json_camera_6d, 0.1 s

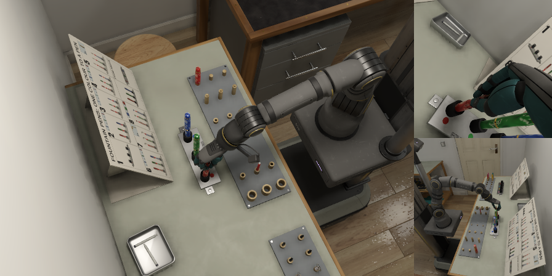R 4 77 1274, -3 43 90, -95 26 -16, 2, tips 15 34 104, 17 46 105, 3 49 106. Base. Camera 2148, 3 -43 -90
{"arm": {"position": [0.004, 0.077, 1.274], "rotation": [0.299, 0.866, -0.400, -0.954, 0.257, -0.157], "gripper": 0.002, "thumb": [0.015, 0.034, 0.104], "index": [0.017, 0.046, 0.105], "middle": [0.003, 0.049, 0.106]}, "base": [0.000, 0.000, 0.000]}

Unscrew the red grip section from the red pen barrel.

{"arm": {"position": [0.004, 0.075, 1.275], "rotation": [0.506, 0.787, -0.354, -0.862, 0.445, -0.243], "gripper": 0.000, "thumb": [0.012, 0.045, 0.099], "index": [0.017, 0.039, 0.102], "middle": [0.004, 0.040, 0.102]}, "base": [0.000, 0.000, 0.000]}
